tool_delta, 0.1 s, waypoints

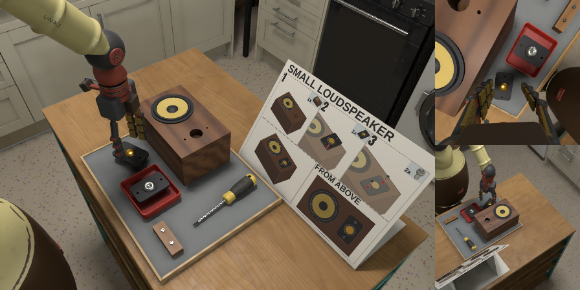R -227 704 648, 1 100 -1, -34 -1 -94, 68. Camera 803, 0 74 67, 100 0 0

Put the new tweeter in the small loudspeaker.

R486488502500499515500
